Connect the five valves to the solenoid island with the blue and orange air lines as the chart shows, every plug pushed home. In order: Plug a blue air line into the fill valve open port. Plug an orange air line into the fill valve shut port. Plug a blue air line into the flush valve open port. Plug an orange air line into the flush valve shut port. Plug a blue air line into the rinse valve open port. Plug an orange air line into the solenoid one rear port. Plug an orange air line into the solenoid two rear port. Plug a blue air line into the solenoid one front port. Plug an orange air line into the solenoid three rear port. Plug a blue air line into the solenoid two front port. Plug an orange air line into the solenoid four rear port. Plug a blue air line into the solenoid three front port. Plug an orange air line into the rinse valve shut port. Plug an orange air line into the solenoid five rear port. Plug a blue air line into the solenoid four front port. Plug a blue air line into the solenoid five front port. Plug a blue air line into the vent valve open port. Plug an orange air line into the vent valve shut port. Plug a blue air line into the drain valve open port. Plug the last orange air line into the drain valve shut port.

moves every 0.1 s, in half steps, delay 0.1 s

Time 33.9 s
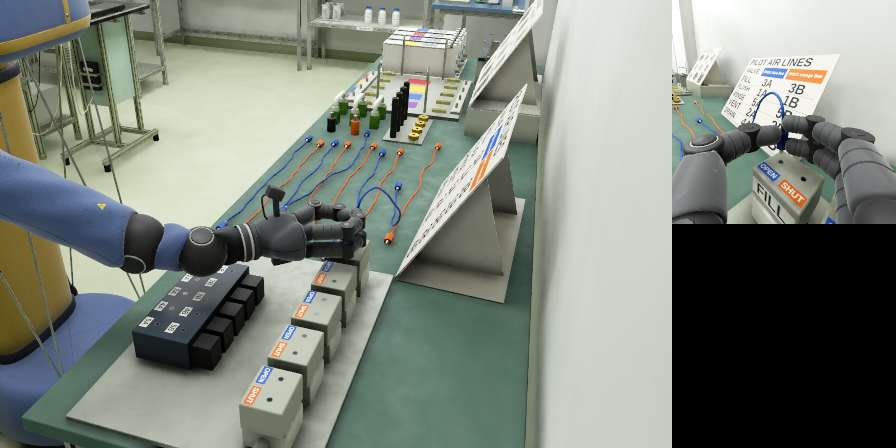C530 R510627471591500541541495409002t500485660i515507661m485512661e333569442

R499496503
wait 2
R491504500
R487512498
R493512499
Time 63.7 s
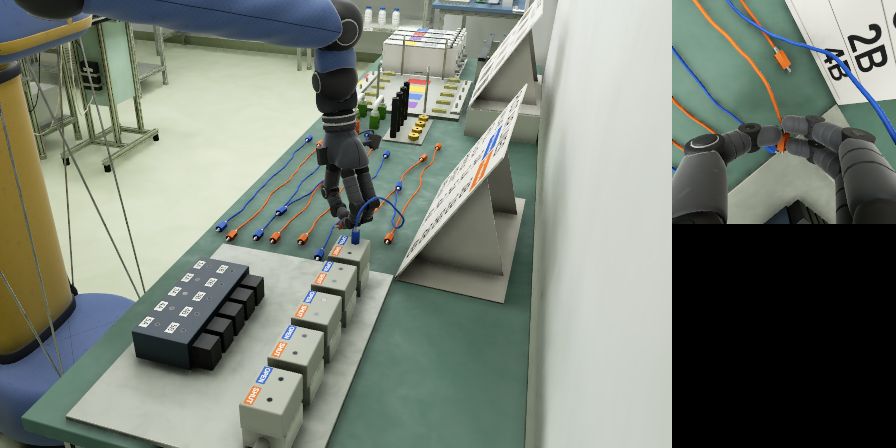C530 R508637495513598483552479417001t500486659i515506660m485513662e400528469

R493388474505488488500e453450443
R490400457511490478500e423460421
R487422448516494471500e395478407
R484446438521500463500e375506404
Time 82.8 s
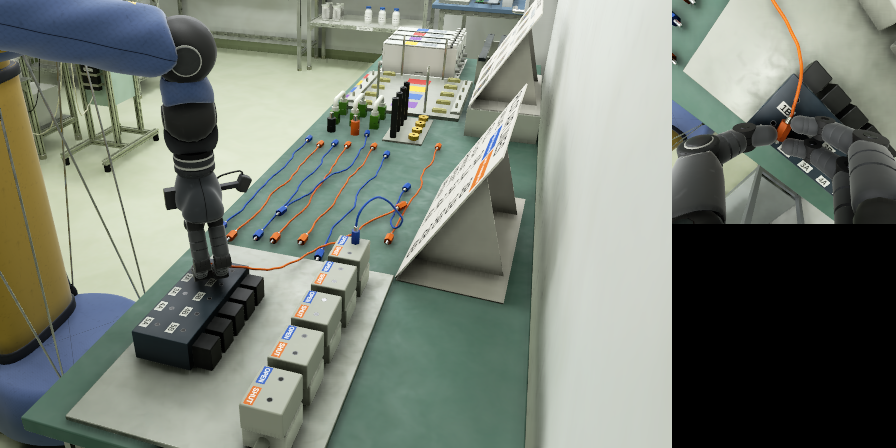C530 R448642457500600500540500408009t500481659i515517659m485508660e347525433

R499496503t500508496i500495498m500492496
R499494503499492498500
R500490500499482498500
R502490495498456501500
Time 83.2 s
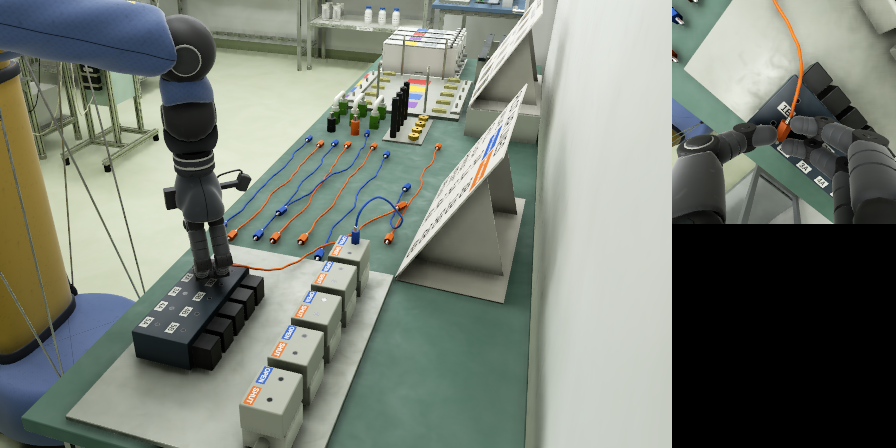C530 R448642457501600500545500411009t500481659i515516659m485508660e346524433

R507492492498430501500
R509494491500414500500
R508496489500408500500e511486503
R508496489498406501500e516482505
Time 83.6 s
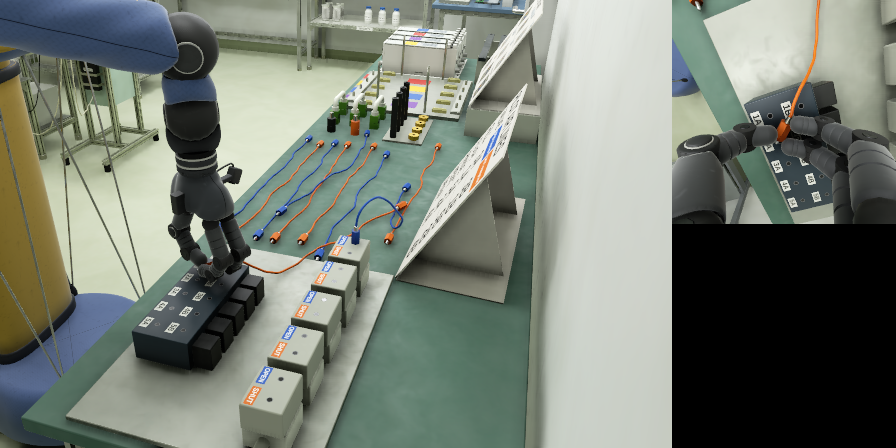C530 R450641454500600501587500451009t500481659i515516659m485508660e348522433

R508496489498408501500e515488506
R506500494498414501500e515494506
R505500497500424500500e512492505
R504500498500444500500
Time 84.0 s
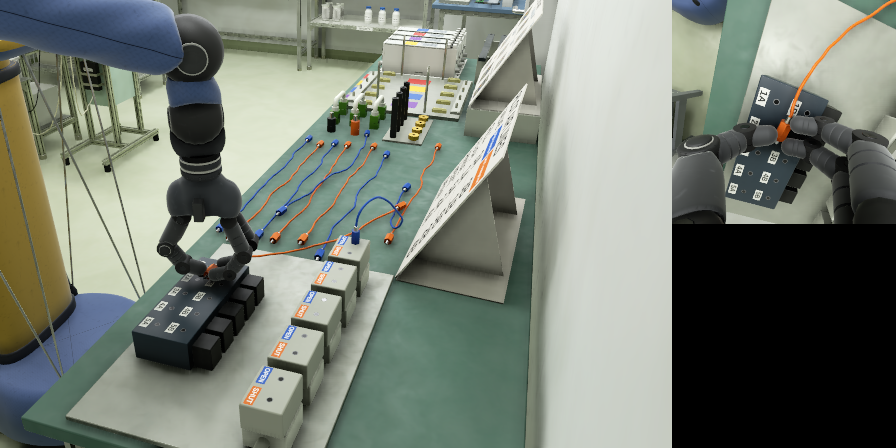C530 R452642452500600500599500513009t500481659i515516659m485508660e351519434

R501498497499464498500i500496499m500493496
R499498503499482498500t500503498i500498499m500497498
R499496503t500499500i500501500m500501500
R499496503t500498500i500502500m500502500
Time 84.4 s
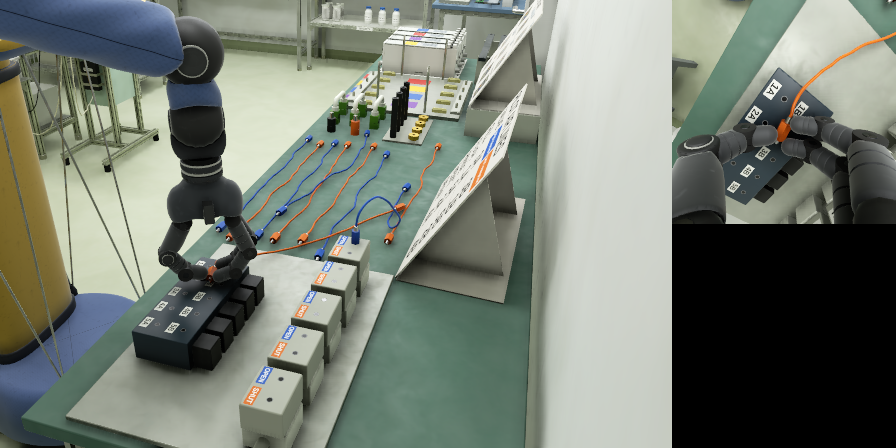C530 R452642451500600500595500530009t500480659i515517659m485508660e351518434

Rt500497500i500503500m500503500
Rt500496500i500504500m500505500
Rt500492500i500509500m500515500
Ri500509500m500515500
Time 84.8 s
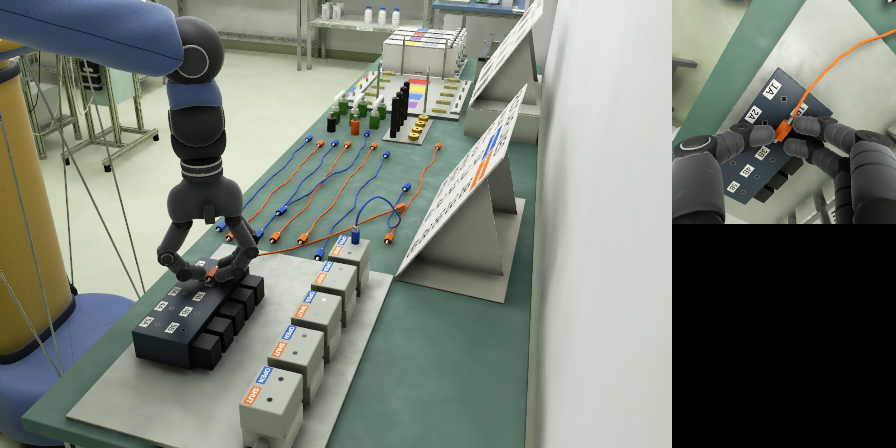C530 R452642451500600500595500530020t500475659i515522660m485515660e351518434

Rt500497500i500505501
Ri500501501
hold
Ri500499500
hold
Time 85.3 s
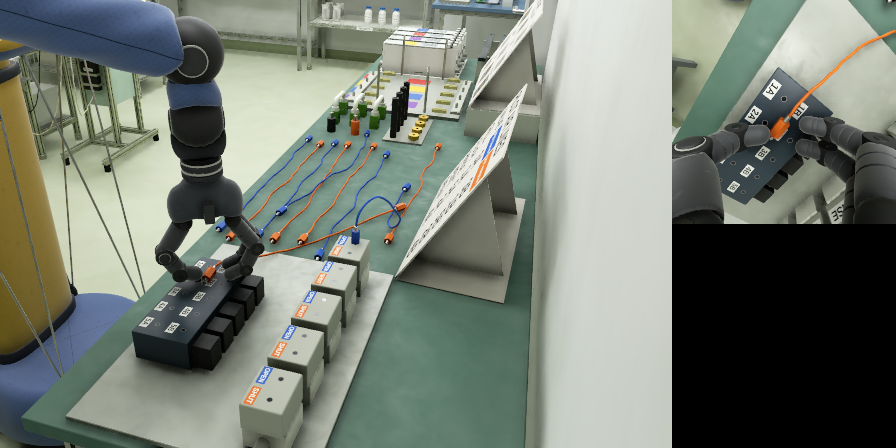C530 R452642451500600500595500530031t500472659i515526660m485526660e351518434

R499490503500502500500
R499480503500508500500
R498470505500528500500
R497464511500552500500t500502500i500498500m500498500e502494499
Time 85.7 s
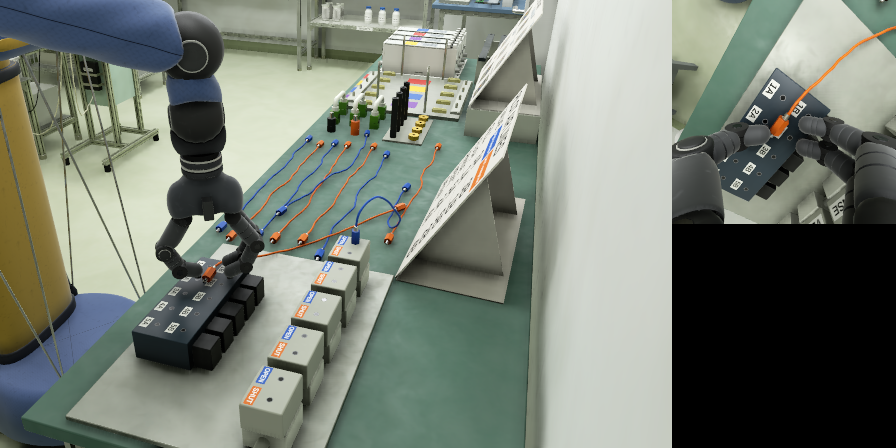C530 R452639451500600500598499521031t500472659i515526660m485526660e350518434

R498460513500570500500t500502499i500499499m500498499e504494500
R500460513500578500500t500501500i500499500m500499500e503484501
R501468511501568502500t500501499i500498499m500499499e514478504
R502478508501548502500t500504498i500496499m500497499e509488504
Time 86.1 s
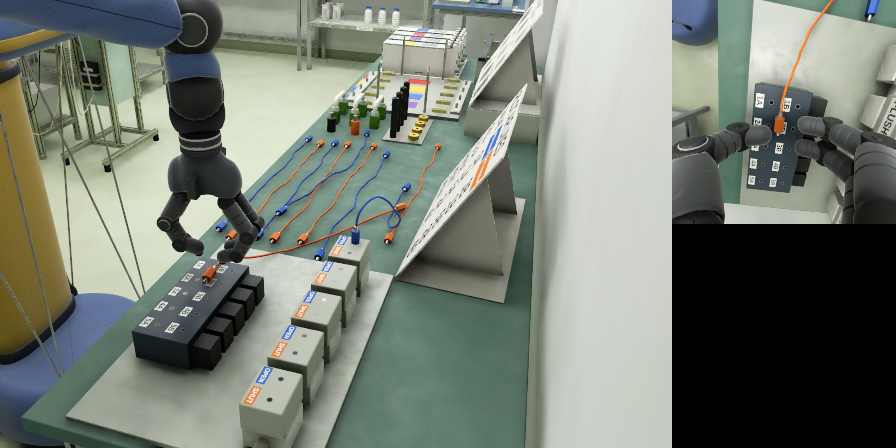C530 R452632453500600500595500469028t500474659i515525660m485524660e350513433

R501488506500530500500t500501500i500499500m500499500e508504502
R502492504500518500500m500499500e506504503
R500494504500508500500i500500501m500500501
Rt500501500i500499500m500499500
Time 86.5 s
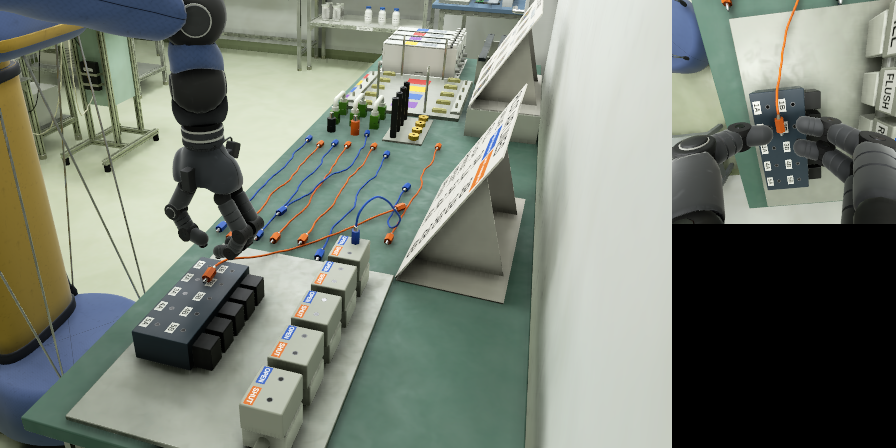C530 R453630454500600500589500454025t500475658i515523660m485523660e351513434

R497498504500502500500t500501500i500499500m500500501
hold
hold
R494508506500488500500m500499499
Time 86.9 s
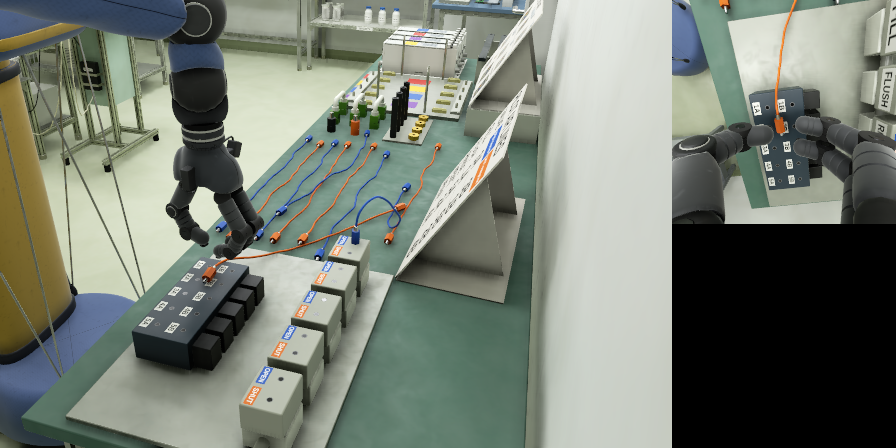C530 R453630454500600500588500453024t500476658i515522660m485523661e351513434

R490518507500478500500t500502499i500498499m500497498
R488522507500474500500t500501500i500499500m500498499
R489524506500472500500t500502499i500498499m500498499
R492526507499478498500t500500501i500500501m500500501
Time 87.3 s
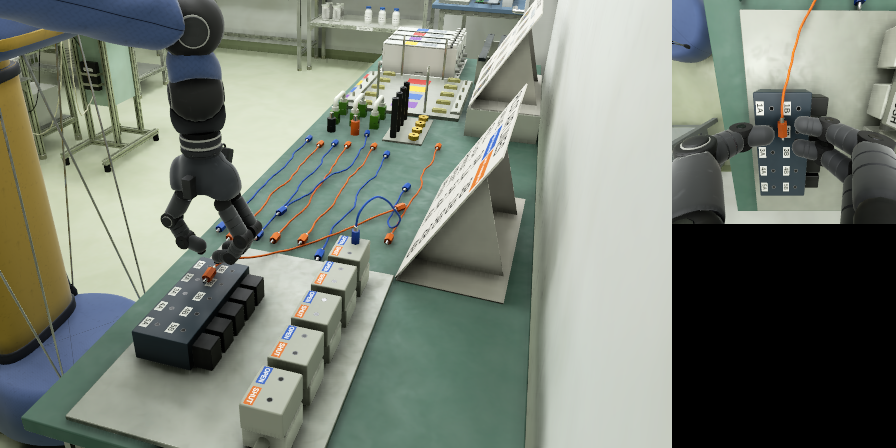C530 R451636455500600500595500470021t500477658i515521660m485521659e350515433

R496528505499486498500m500501501
R496524502
R496518502500498500500
R497510504
